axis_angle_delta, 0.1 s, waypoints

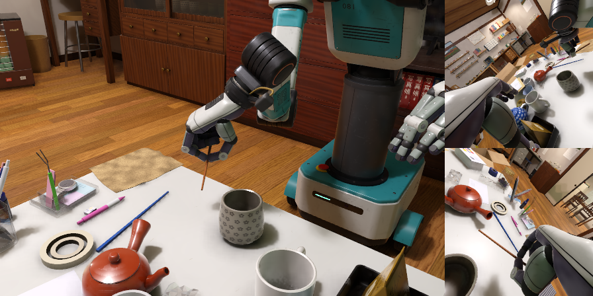R 619 -97 477, 0 0 -100, 59 -81 0, 0, tips 18 40 104, 20 53 103, 7 32 73, -8 29 67, -17 31 59. L 569 250 593, 25 -15 -96, -81 50 -29, 93, tips 15 10 122, 21 -103 119, 4 -105 123, -13 -106 119, -28 -102 98. Camera 1083 308 817, -70 -56 -45, -63 78 1

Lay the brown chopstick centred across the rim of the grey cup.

right position: 0.3 1.7 -0.2; rotation: -0.24 -0.24 0.94 0.6; thumb: 0.0 0.3 -0.2; index: 0.0 -0.4 -0.2; middle: 0.0 0.0 0.1; ring: 0.0 0.0 -0.2; little: 0.1 0.0 0.1
